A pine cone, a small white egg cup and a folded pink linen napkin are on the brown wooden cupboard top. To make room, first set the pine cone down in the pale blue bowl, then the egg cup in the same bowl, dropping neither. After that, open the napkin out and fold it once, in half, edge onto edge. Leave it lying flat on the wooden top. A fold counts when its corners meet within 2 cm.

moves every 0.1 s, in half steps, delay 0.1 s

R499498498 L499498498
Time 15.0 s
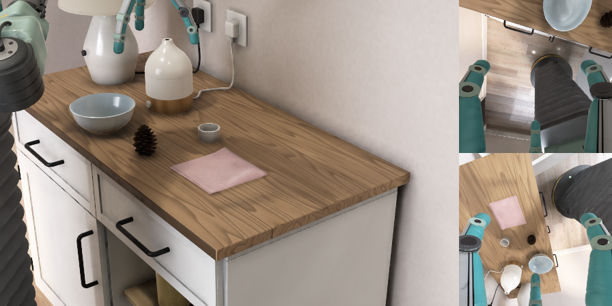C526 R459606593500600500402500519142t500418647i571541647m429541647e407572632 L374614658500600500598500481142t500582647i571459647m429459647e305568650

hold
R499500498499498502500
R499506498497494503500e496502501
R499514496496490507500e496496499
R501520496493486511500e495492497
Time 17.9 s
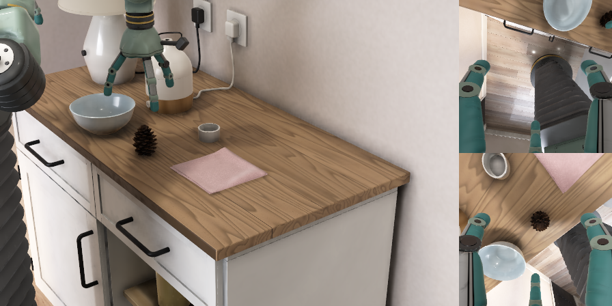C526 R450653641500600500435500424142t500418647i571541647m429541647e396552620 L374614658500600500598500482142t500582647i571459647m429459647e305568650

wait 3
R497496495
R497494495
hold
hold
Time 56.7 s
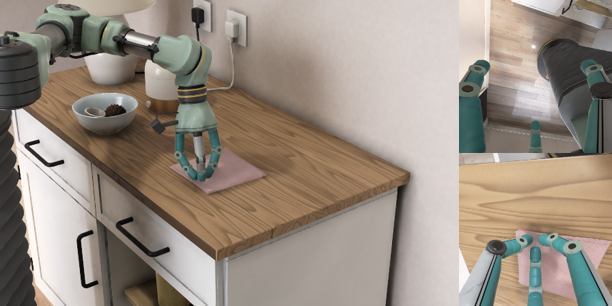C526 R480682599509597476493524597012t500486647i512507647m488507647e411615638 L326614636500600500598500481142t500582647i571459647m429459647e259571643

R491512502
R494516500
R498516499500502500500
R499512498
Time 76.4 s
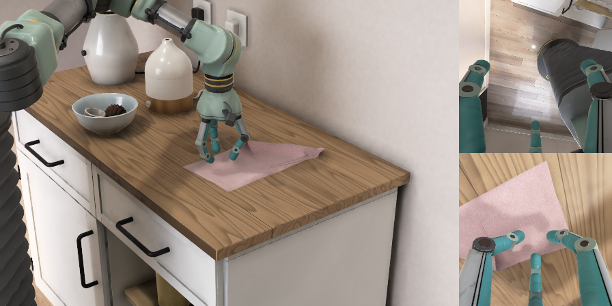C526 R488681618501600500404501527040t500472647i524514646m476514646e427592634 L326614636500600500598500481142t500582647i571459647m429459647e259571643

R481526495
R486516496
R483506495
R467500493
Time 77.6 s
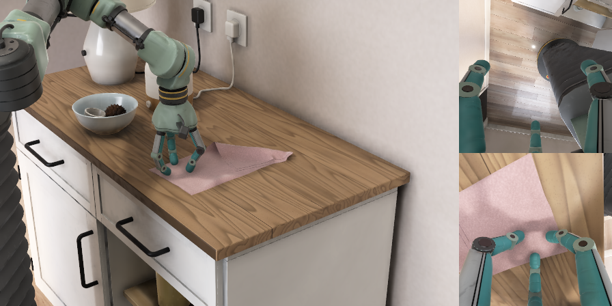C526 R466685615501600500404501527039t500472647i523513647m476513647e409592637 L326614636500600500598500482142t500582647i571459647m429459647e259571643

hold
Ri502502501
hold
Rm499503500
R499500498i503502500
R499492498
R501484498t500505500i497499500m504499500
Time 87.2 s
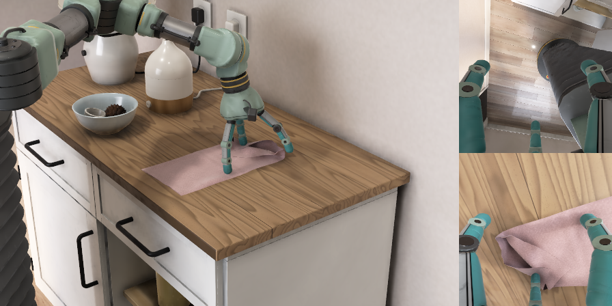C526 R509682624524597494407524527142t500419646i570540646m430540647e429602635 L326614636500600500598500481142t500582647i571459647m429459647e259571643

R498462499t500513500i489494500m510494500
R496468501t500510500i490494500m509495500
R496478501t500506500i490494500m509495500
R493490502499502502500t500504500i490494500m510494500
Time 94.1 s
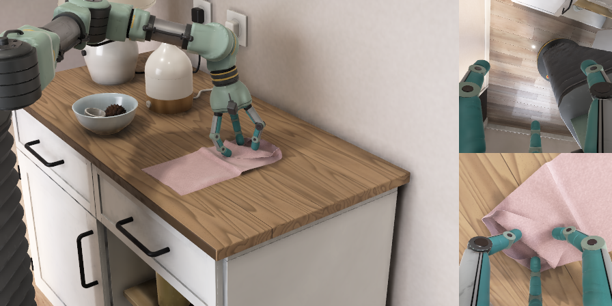C526 R503684636522597489414524545056t500466647i534519646m469518647e422610637 L326614636500600500598500481142t500582647i571459647m429459647e259571643

R506500502
R506500502t500495500i507505501m495502500
R506500502i506505501
R506500502t500496500i507505501m496502500
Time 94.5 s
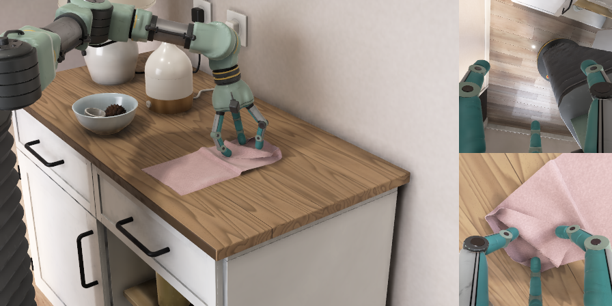C526 R504684637521597489414524545065t500461647i538522646m466519647e424610636 L326614636500600500598500481142t500582647i571459647m429459647e259571643

R506500502500500500500t500496500i506505501m497502500
R506500502t500496500i506505501m496503500
R506500502t500496500i506505501m496502500
R506500502t500496500i506505501m496503500
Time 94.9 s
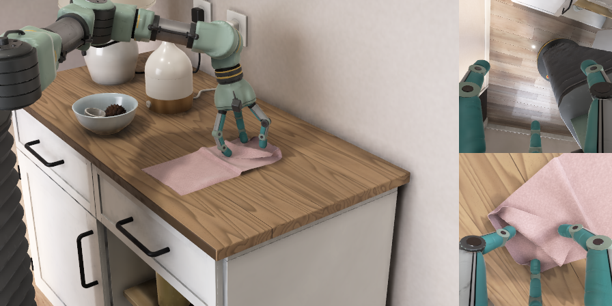C526 R505683638521597488414524545074t500456647i542524647m462522647e425610636 L326614636500600500598500481142t500582647i571459647m429459647e259571643

R506500502t500496500i506505500m496502500
R506500502t500495500i506505500m496502500
R506500502t500496500i506505500m496502500
R506500502t500495500i506505500m496503500
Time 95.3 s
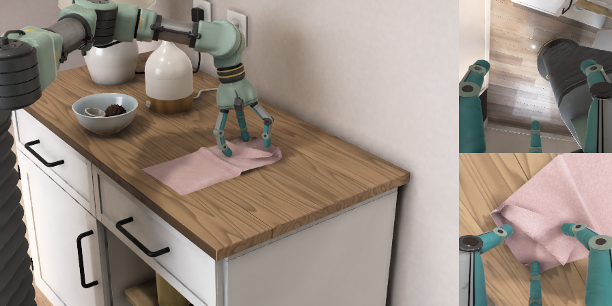C526 R506683638521597488414524545083t500452647i546526647m459524647e426610636 L326614636500600500598500481142t500582647i571459647m429459647e259571643

R504500501t500496500i506505500m496503500
R504500501t500495500i506505500m496503500
R506500502t500496500i506505500m496502500
R506500502500500500500t500495500i507505499m495503500
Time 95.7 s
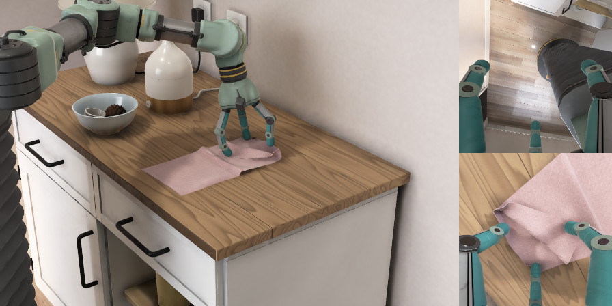C526 R507683639521597488414524545095t500446647i550529647m454527647e427610635 L326614636500600500598500481142t500582647i571459647m429459647e259571643

R506500502i506505499
R505500503t500495500i506505499m494503500
R505500503i504504500m493503500
R507498504t500496500i503502500m491504500
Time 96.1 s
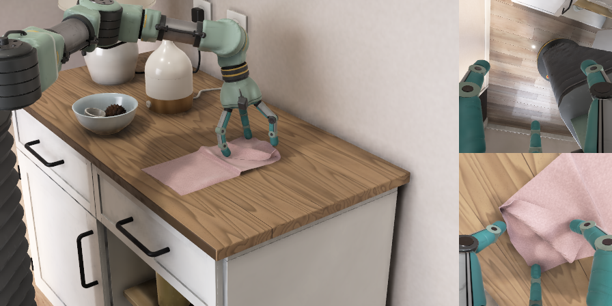C526 R508683640521597488414524545105t500440647i557534646m451529647e429611635 L326614636500600500598500481142t500582647i571459647m429459647e259571643

Rt500496500i503502500m490505499
R506498502t500496500m490505499
R505498503t500496500i503501500m490505499
R505498503t500496500i503501500m491505499
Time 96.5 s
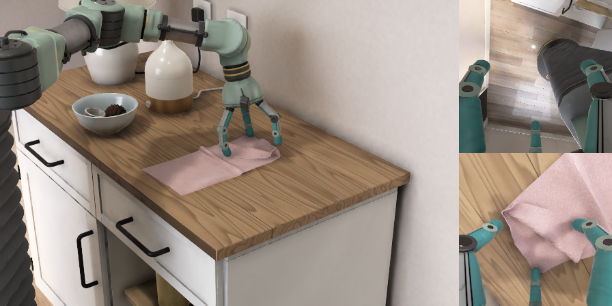C526 R509683640521597488414524545117t500436647i559535646m442533646e430611634 L326614636500600500598500482142t500582647i571459647m429459647e259571643

R505498503t500496499i504501500m491505498
R506498502t500495499i504501500m493504498
R506498502t500495500i504502500m495503499
R506496502t500495500i504502500m501500501
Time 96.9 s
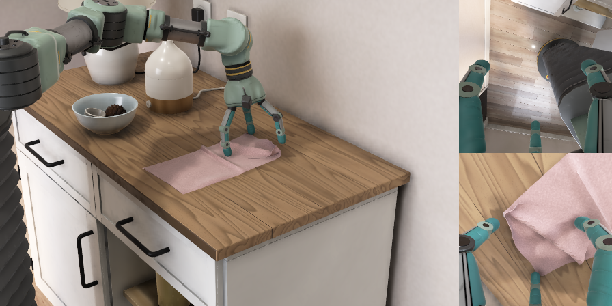C526 R511683641521597488414524545131t500430646i564537646m434538645e431611634 L326614636500600500598500482142t500582647i571459647m429459647e259571643

R506496502t500496500i504502500
R506496502
Ri499499501
Ri497498501
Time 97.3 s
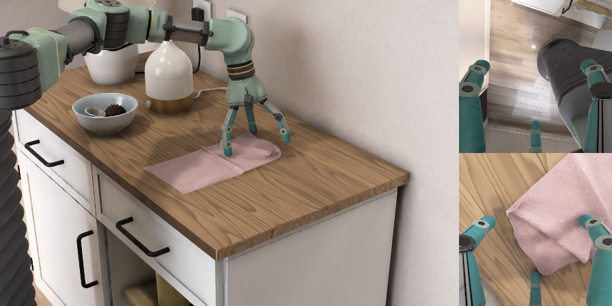C526 R512683642521597488414524545135t500426646i568539646m436537646e432611634 L326614636500600500598500481142t500582647i571459647m429459647e259571643

Ri496498501
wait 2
Ri498499500
hold
R499494498i498499500
R499486498
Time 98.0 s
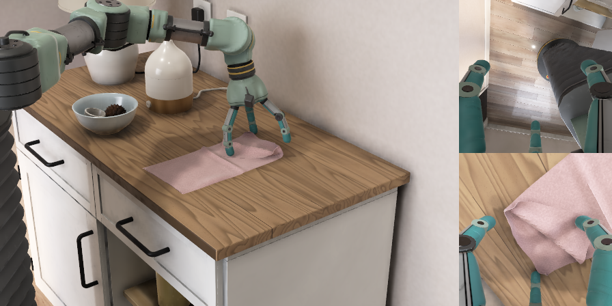C526 R512683642521597488414524545132t500426646i564536647m436537646e432611634 L326614636500600500598500481142t500582647i571459647m429459647e259571643

R499474498500502500500t500508500i493496500m509495501
R497464497502508501500t500512500i489494500m512493501e500476500
R495464497504516499500t500511500i490494500m511493500
R491472496506526500500t500507500i490494500m510494500
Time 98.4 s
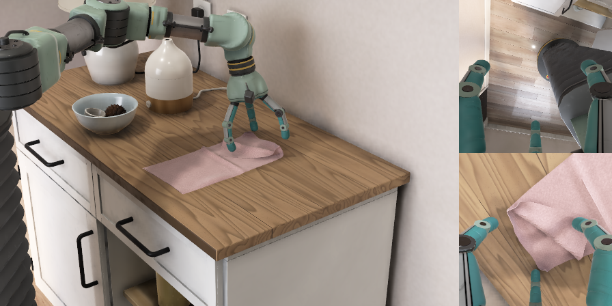C526 R512679642520597488415524547113t500435646i556532647m444532647e432608634 L326614636500600500598500481142t500582647i571459647m429459647e259571643

R491484496508534500500t500504500i489494500m510494500
R489492495510538501500t500504500i489494500m511494500
R489496493511540499500t500506500i489494500m510494500
R489498493511542499500t500508500i490494500m510494500
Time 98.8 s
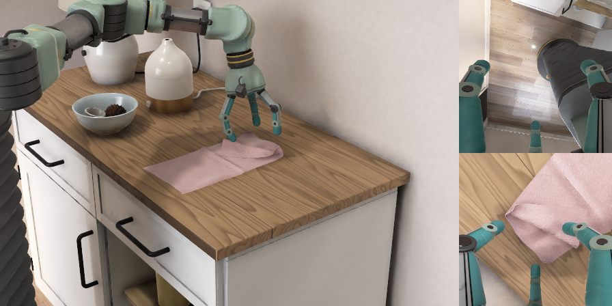C526 R510676641518598489427521565091t500441646i544525647m456525647e431607634 L326614636500600500598500481142t500582647i571459647m429459647e259571643

R489496493510542501500t500509500i490494500m510494500
R489496495510542501500t500509500i490494500m510494500
R487496493510542501500t500510500i490494500m511494500
R487498493508542500500t500512500i489494500m511494500
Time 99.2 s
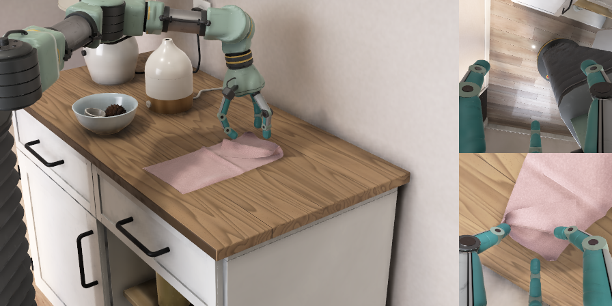C526 R508676641516598491446516583066t500452646i532518647m467519647e430609635 L326614636500600500598500482142t500582647i571459647m429459647e259571643

R487498493508542502500t500512500i495498500m506497500
R489498495508540502500t500512500i495497500m505497500
R489496495510542503500t500512500m503498500
R489496495508542502500t500503499i494496498m506497498e498502499
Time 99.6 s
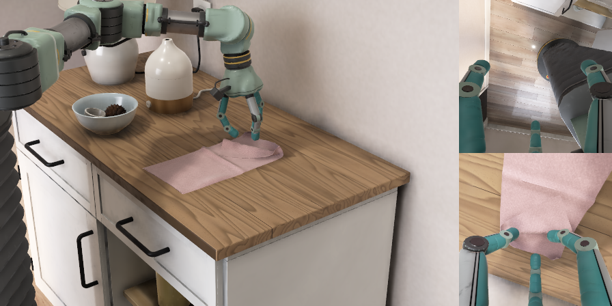C526 R506676640513599492466512593046t500465647i525515647m475514647e429610635 L326614636500600500598500481142t500582647i571459647m429459647e259571643

R487496495508542502500t500512495i481489491m519489491
R487496493508542502500t500502499i497499499m503499499
R489498493508542502500t500512497i489494495m511494495
R489498493506542502500t500497503i510506505m490506505
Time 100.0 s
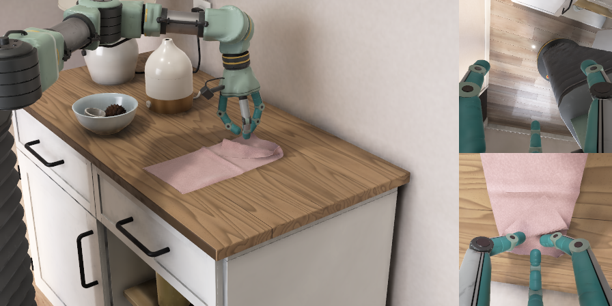C526 R504676639510599494495507600022t500475644i514508643m486508643e429610635 L326614636500600500598500481142t500582647i571459647m429459647e259571643

R489498495506542502500t500498502
R489496495506542502500
R489496493507542504500
R489496493505542503500
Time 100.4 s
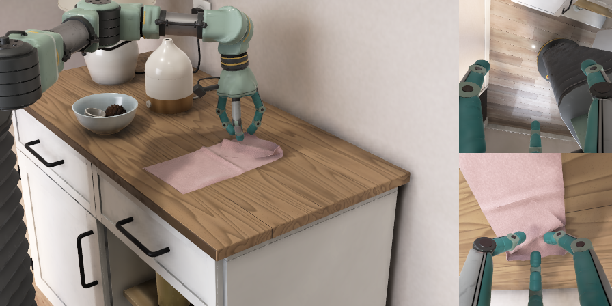C526 R503676639508600495518503598033t500474646i521512647m479512647e428612635 L326614636500600500598500481142t500582647i571459647m429459647e259571643

R489496493505542503500i501500500
R489496493505542503500
R487498493505542503500
R487498493505542503500e500506500
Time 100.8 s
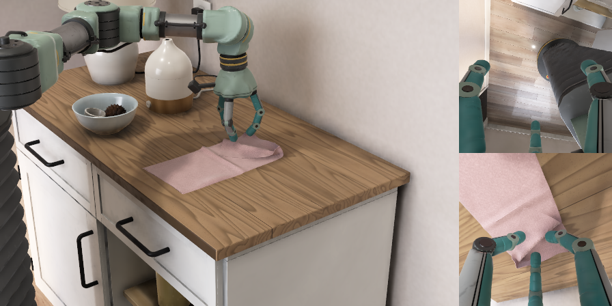C526 R500676638505600497546500589036t500474646i522513647m478513647e428613635 L326614636500600500598500482142t500582647i571459647m429459647e259571643

R487498495503542503500e496504501
R489496495503542503500
R489496495503542503500
R489496493503540503500
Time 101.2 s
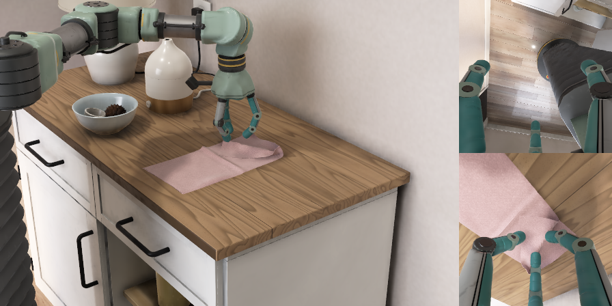C526 R498676637502600498567500574036t500474646i523513647m478513647e427614635 L326614636500600500598500482142t500582647i571459647m429459647e259571643

R491496494503534503500
R493498496501526502500
R495498497501516502500
R497498497
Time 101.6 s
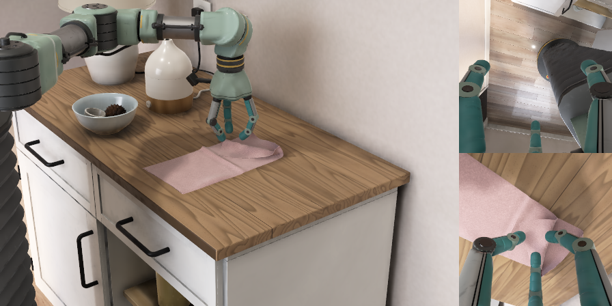C526 R497676637501600500581500559036t500474646i523513647m478513647e427615635 L326614636500600500598500482142t500582647i571459647m429459647e259571643

hold
hold
R499508496
R498520493
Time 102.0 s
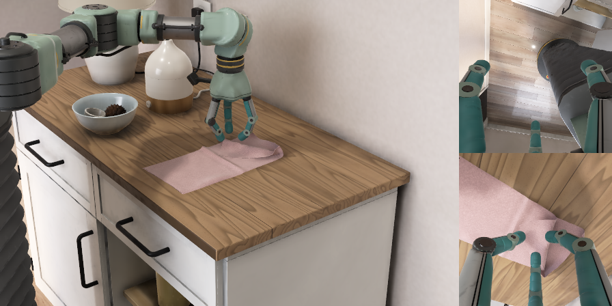C526 R497676637500600500582500558036t500474646i523513647m478513647e427615635 L326614636500600500598500481142t500582647i571459647m429459647e259571643

R496534491
R496538491
R498534493
R499522496
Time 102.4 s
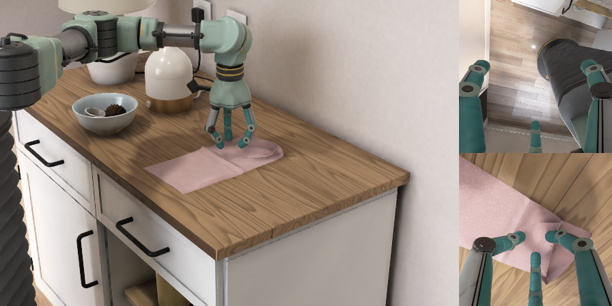C526 R496682635500600500582500558036t500474646i523513647m478513647e427620635 L326614636500600500598500481142t500582647i571459647m429459647e259571643

R499510498
hold
hold
hold
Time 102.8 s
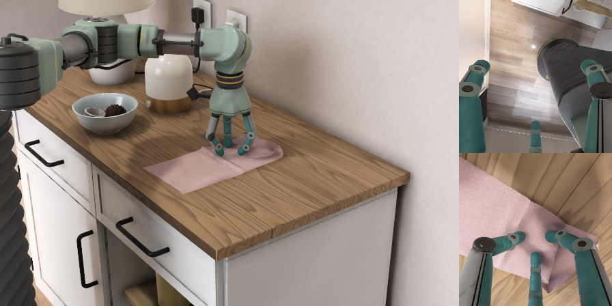C526 R496685635500600500582500558036t500474646i523513647m478513647e427621635 L326614636500600500598500481142t500582647i571459647m429459647e259571643

R501498498t500501500i497499499m503498499
Rt500504499i493496497m507496497
Rt500506498i491495496m509494496
Rt500506498m508495497
Ri495497499
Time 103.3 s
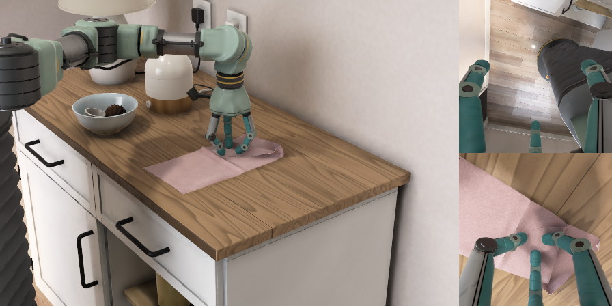C526 R497685635500600500582500558021t500479645i515509643m485508644e427621634 L326614636500600500598500482142t500582647i571459647m429459647e259571643

Rt500503500
Rt500496502i505503503m495503503
Rt500499501i501501501m499500501
Rt500499502i503502503m496502503
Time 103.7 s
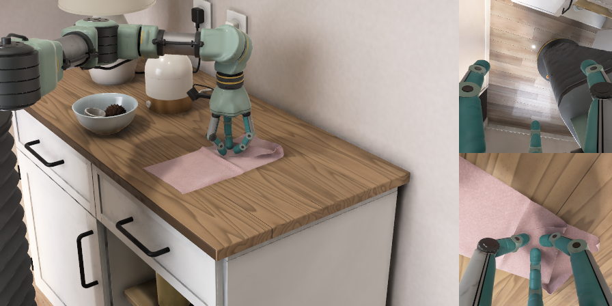C526 R497685635500600500582500558020t500479645i515509645m486508644e427621634 L326614636500600500598500482142t500582647i571459647m429459647e259571643

Rt500501500i499500500m500500501
Rt500504498i495497498m504498498
Rt500506498i492495497m508496497
hold
hold
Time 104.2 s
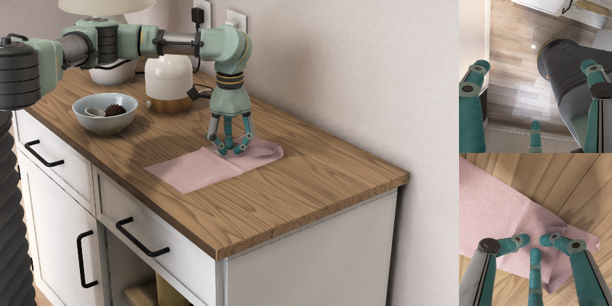C526 R497685635500600500582500558014t500483644i512507644m488507644e427621634 L326614636500600500598500481142t500582647i571459647m429459647e259571643

Rt500498502i505503503m495503503
Ri503502502m497502502
Rt500502500i498499500m502499500
Rt500499501i502501501m498501501
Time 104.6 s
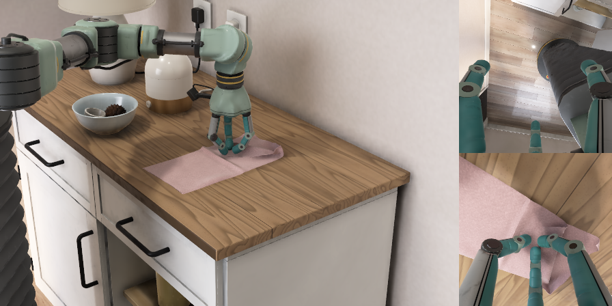C526 R497685635500600500582500558014t500483646i512507645m488507645e427621634 L326614636500600500598500482142t500582647i571459647m429459647e259571643

Rt500502499i498499499m502499499
Rt500501501i503502502m497501502
Rt500501500i500500501m500500501
Rt500503499i496498499m504498499
Rt500499500i501500500m499500500
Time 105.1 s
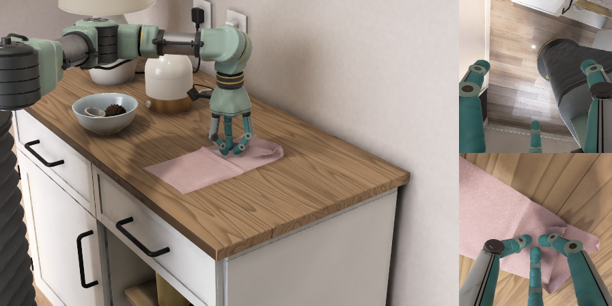C526 R497685635500600500582500558011t500486646i511506646m489507646e427621634 L326614636500600500598500482142t500582647i571459647m429459647e259571643

Rt500503499i497498498m503498498
Rt500505498i495497497m505497497
Rt500501501i501500501m500500501
Rt500499501i501500501m499501501
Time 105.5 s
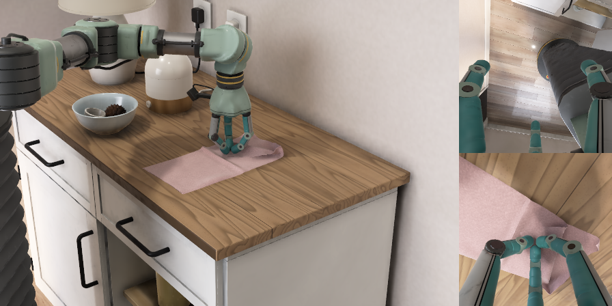C526 R497685635500600500582500558003t500489644i507504644m492504644e427621634 L326614636500600500598500481142t500582647i571459647m429459647e259571643

Rt500501500i497499499m502499499
Rt500500501i501501501m499501501
Rt500503499i497498499m503498499
Rt500498501i503502502m497502502
Rt500502499i497498499m502499499
Rt500500501i501501502m499501502
Rt500501500i499499500m501499500
Rt500504498i495497497m505497497
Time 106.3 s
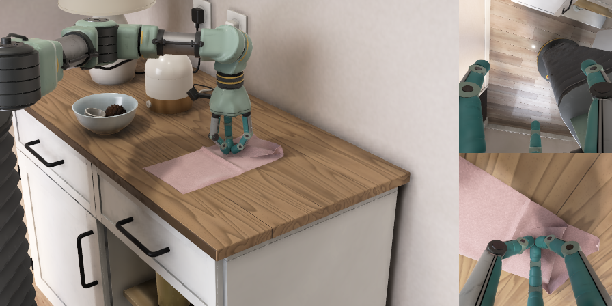C526 R497685635500600500582500558002t500490645i507504645m492504645e427621634 L326614636500600500598500481142t500582647i571459647m429459647e259571643

Rt500501500i499500500m501500500
Rt500503499i496498498m504498498
Rt500504498i494497497m506497497
Rt500503501i498499501m502499501
hold
Ri498499501
Rt500505500i496497500m504498500
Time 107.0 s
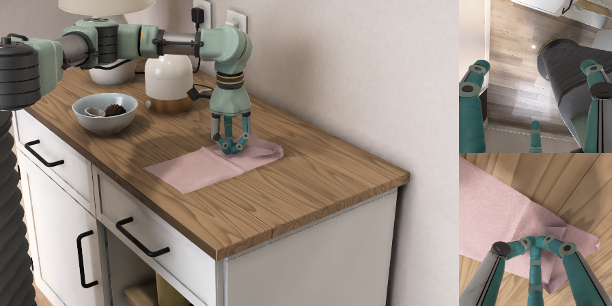C526 R497685635500600500582500558000t500492647i507504647m493504647e427621634 L326614636500600500598500481142t500582647i571459647m429459647e259571643

Rt500506500i495497500m505497500
Rt500507499i494496499
Rt500507498m507496498
Rt500508496i492495495m508495495
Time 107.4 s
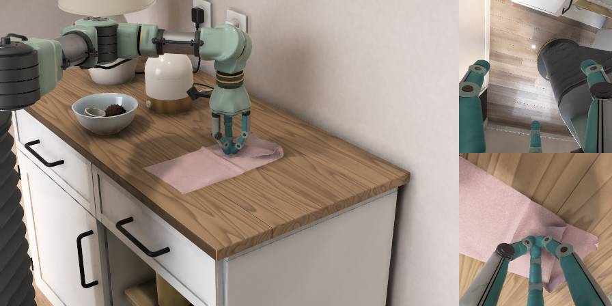C526 R497684635500600500582500558000t500494649i506504649m494504649e427621635 L326614636500600500598500481142t500582647i571459647m429459647e259571643

Rt500512494i487492492m512493492
Ri486492492m513492492
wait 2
R501494496
R503486495
R508476492
R511468488
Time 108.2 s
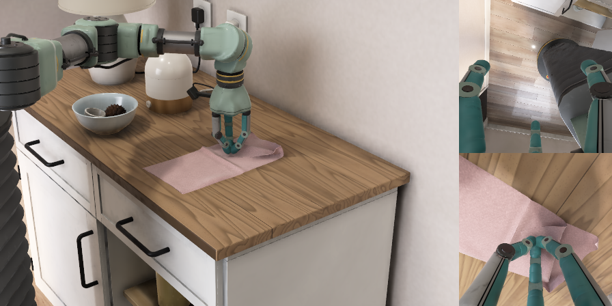C526 R497683635500600500582500558000t500494649i505504649m494504648e427620635 L326614636500600500598500482142t500582647i571459647m429459647e259571643

R509468488
R507472489
Rt500502498i498498497m503498498
hold
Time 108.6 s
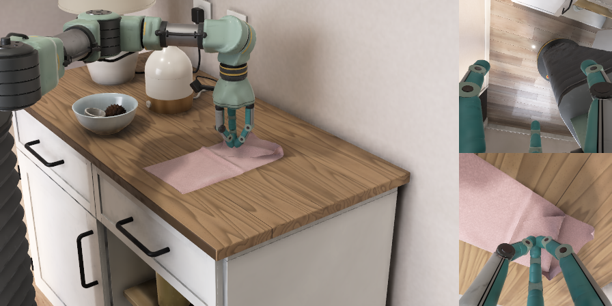C526 R499679633500600500582500558000t500494649i505504649m494504648e429617634 L326614636500600500598500481142t500582647i571459647m429459647e259571643

hold
Rt500504497i496497497m505497497
Rt500505498i494496497m506497497
Rt500506497m506496496
Ri493496496m507496496
Ri494496497m506496497
hold
Ri494496497
hold
Rt500505498
Ri494497497m505497497
Rt500504498
Ri495497497
hold
Ri494496497
Rm506497497
hold
hold
hold
hold
hold
Ri495497497
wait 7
R498496499502498501500m505498497
R496498501502492501500t500500498i499499498m501500498
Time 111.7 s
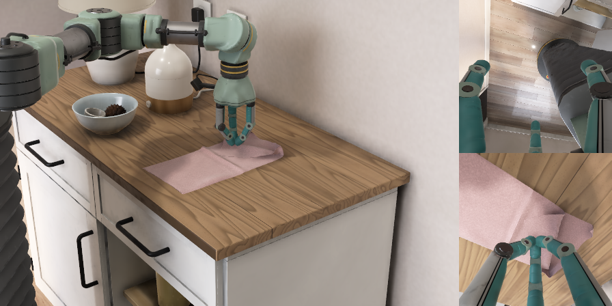C526 R499678633500600500582500558000t500493648i506504648m493504648e429616634 L326614636500600500598500482142t500582647i571459647m429459647e259571643

R495498503505486503500t500488499i509505499m491506499
R493500504507480504500t500481499i517509499m483510499e506482500
R492498506509476504500t500480500i517510500m483510500
R490500508509472504500i513507500
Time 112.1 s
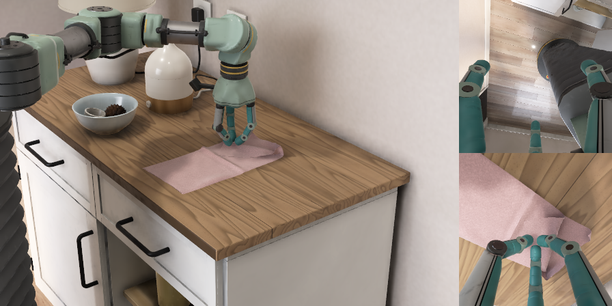C526 R498679634498600503576500565022t500479647i516509647m484510647e430613634 L326614636500600500598500481142t500582647i571459647m429459647e259571643

R490500508510470503500t500495500
R490500508512470503500
R492500508512472503500i501500500
R492502506512472503500
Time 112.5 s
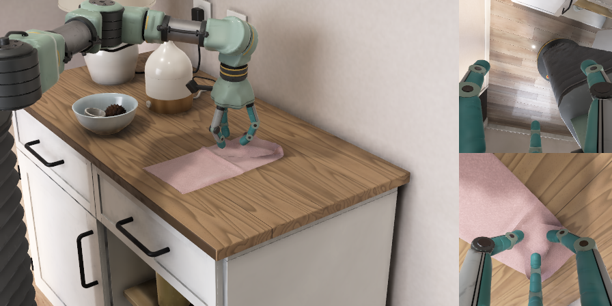C526 R496679636495599509563497577041t500471647i525514647m476515647e430611634 L326614636500600500598500481142t500582647i571459647m429459647e259571643

R492506506510474503500
R493510504510478503500
R495516503506486502500
R496520501504492501500
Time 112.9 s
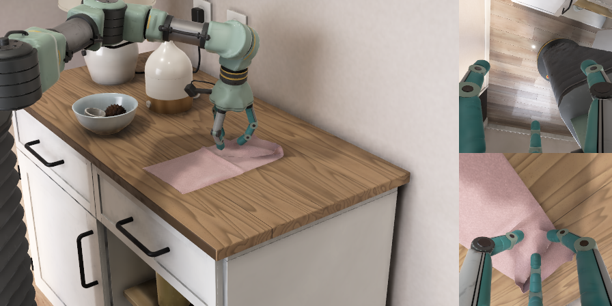C526 R495680638492599513552493585042t500471647i525514647m475515647e431610634 L326614636500600500598500482142t500582647i571459647m429459647e259571643

R496518499
R498510499
R499504498
hold
